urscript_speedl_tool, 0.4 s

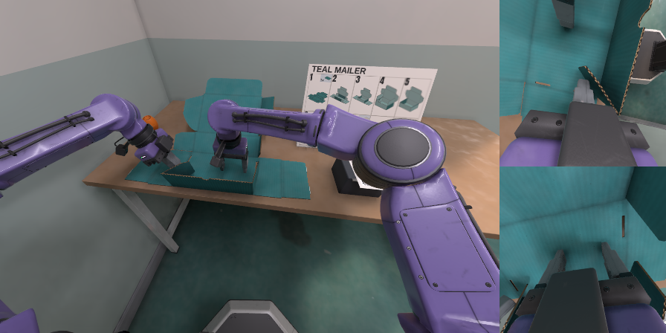R -56 409 412, 2 99 14, 99 0 -13, 70. L -224 376 375, 42 91 5, -9 9 -99, 0. Base. Head 1 45. Camera 425, 0 70 71, 100 0 0

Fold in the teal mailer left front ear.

speedl(in_tool([0.000, 0.000, 0.000, 0.00, 0.00, 0.00]), a=5) # right
rq_move(64) # right
speedl(in_tool([0.038, 0.066, 0.040, -0.01, 0.01, 0.00]), a=5) # left
rq_move(255) # left
set_base([0.000, 0.000, 0.000])
set_head([0.00, 0.00])
